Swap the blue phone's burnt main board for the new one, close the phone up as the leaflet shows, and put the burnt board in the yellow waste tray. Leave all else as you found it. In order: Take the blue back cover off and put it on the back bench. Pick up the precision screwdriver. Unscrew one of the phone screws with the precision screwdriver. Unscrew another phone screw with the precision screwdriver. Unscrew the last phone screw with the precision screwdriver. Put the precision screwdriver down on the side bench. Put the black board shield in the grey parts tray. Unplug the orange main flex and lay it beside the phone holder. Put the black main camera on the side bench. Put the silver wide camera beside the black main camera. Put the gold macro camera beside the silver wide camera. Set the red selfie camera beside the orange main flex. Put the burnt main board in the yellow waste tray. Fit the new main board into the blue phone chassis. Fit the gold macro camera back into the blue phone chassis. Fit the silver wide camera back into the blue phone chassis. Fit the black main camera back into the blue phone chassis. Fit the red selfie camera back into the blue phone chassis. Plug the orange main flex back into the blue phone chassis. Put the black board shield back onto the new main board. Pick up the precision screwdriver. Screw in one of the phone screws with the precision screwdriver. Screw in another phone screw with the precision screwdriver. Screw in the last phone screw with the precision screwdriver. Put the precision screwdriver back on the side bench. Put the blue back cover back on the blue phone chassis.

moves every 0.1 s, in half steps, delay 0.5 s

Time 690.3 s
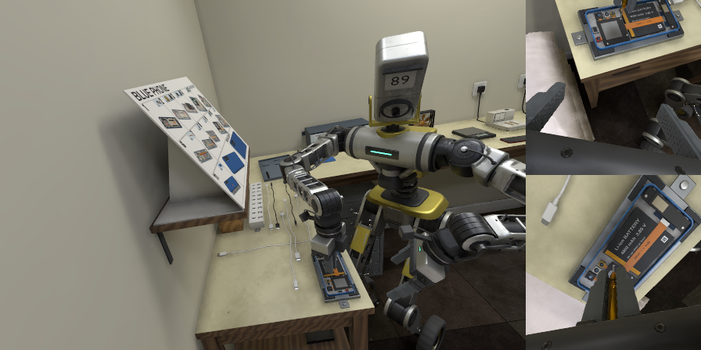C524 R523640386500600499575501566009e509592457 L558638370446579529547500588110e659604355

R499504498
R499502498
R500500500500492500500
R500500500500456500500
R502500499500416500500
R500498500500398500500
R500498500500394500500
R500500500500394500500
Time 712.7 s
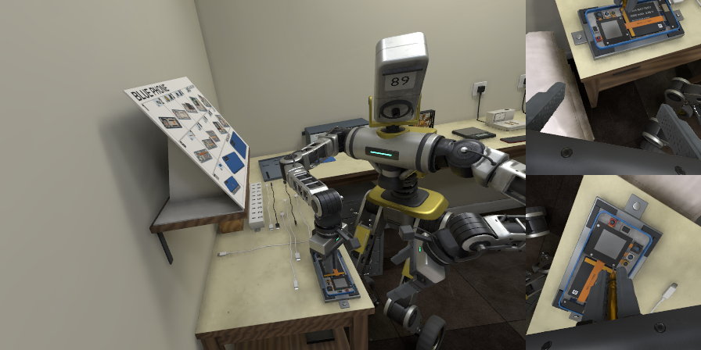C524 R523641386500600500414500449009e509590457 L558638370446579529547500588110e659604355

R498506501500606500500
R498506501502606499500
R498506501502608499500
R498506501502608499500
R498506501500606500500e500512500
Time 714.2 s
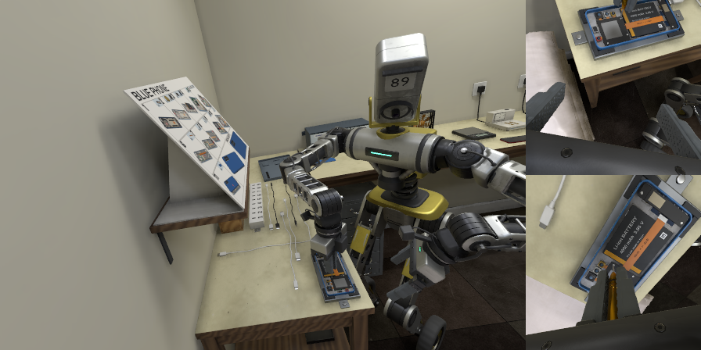C524 R523641386499600498579501561009e509593457 L558638370446579529547500588110e659604355

R498502501
R500500500
R501498502500494500500
R500498500500456500500
R500498500500414500500
R500500500500398500500
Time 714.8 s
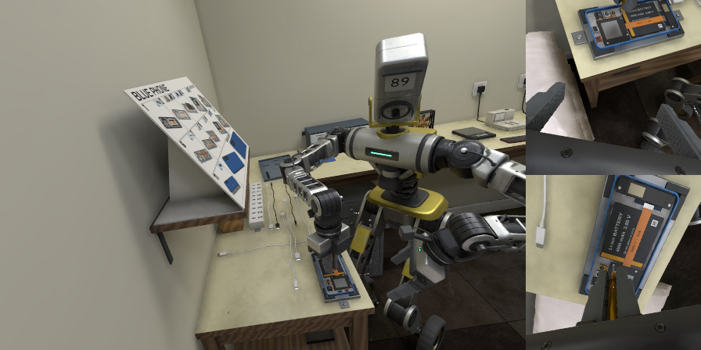C524 R523641386500600499584500554009e509593457 L558638370446579529547500588110e659604355

R500500500500396500500
R500500500500394500500
R500500500500394500500
R500500500499394503500
R500500500498394501500
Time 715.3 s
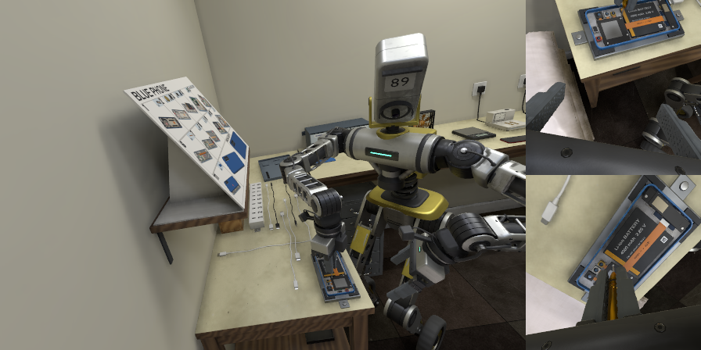C524 R523640386500600499545500589009e509592457 L558638370446579529547500588110e659604355

R500498500500396500500
R499500498500396500500
R500500500500394500500
R500500500500394500500
R500500500501394502500
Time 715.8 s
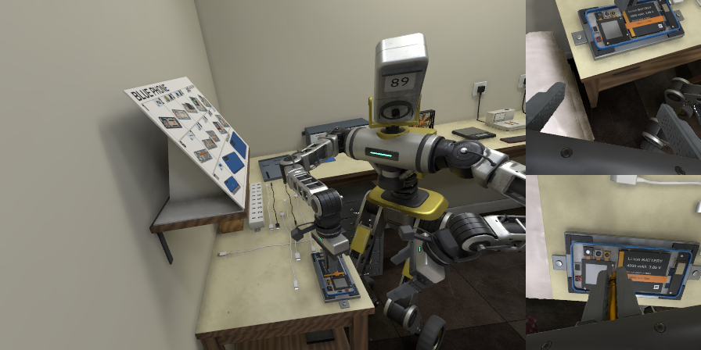C524 R523640386500600499447501585009e509591457 L558638370446579529547500588110e659604355

R500500500501394502500
R500500500500394500500
R500500500500396500500
R500500500500396500500
R500500500500394500500
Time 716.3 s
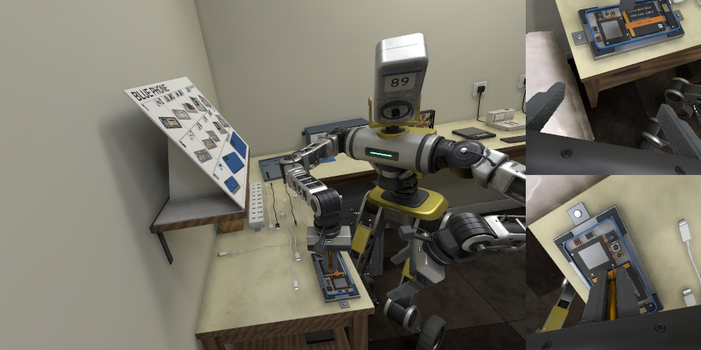C524 R523640386500600500400500500009e509590457 L558638370446579529547500588110e659604355

R500500500500394500500
R500500500500394500500
R500500500500394500500
R501500502500394500500
R501500502501394502500
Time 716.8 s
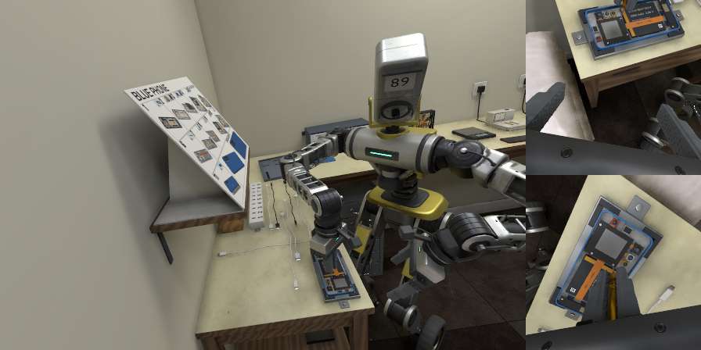C524 R523640386500600500447500415009e509589457 L558638370446579529547500588110e659604355

R500500500501396502500
R500500500500396500500
R500500500500394500500
R500500500500394500500
R500500500500402500500
